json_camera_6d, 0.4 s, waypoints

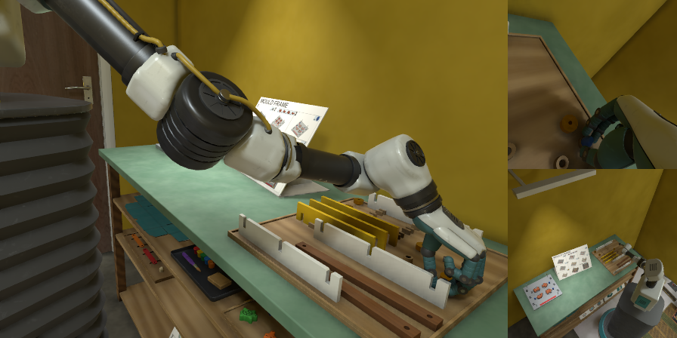R 317 189 551, -4 96 27, 90 15 -41, 11, tips 15 30 125, 24 57 126, 6 55 126, -10 40 66, -21 39 60. Base. Camera 1126, 5 -96 -27
{"arm": {"position": [0.317, 0.189, 0.551], "rotation": [0.438, -0.224, 0.871, 0.898, 0.155, -0.412], "gripper": 0.011, "thumb": [0.015, 0.030, 0.125], "index": [0.024, 0.057, 0.126], "middle": [0.006, 0.055, 0.126], "ring": [-0.010, 0.040, 0.066], "little": [-0.021, 0.039, 0.060]}, "base": [0.000, 0.000, 0.000]}

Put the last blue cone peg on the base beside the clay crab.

{"arm": {"position": [0.317, 0.189, 0.551], "rotation": [0.438, -0.224, 0.870, 0.898, 0.155, -0.412], "gripper": 0.000, "thumb": [0.016, 0.042, 0.122], "index": [0.023, 0.053, 0.124], "middle": [0.006, 0.052, 0.124], "ring": [-0.010, 0.040, 0.061], "little": [-0.021, 0.039, 0.057]}, "base": [0.000, 0.000, 0.000]}
